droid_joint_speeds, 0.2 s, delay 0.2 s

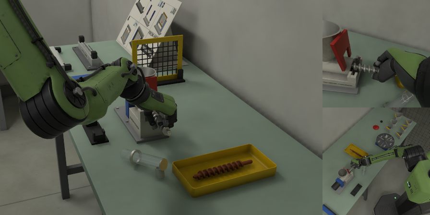R joints -15 36 101 -58 85, 426 -414 75, 28 13 -95, 48 -88 2, 6, tips 15 34 125, 24 57 126, 6 53 125, -10 40 65. Torso joints 887. Camera -498 -746 615, 84 30 -45, 34 -94 1

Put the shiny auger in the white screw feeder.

[0.04, -0.05, -0.07, 0.10, 0.03, 0.97, 0.000, 0.000, 0.000, 0.000, 0.000, 0.000, 0.000, 0.000, 0.000, 0.000, 0.000, 0.000, 0.000]
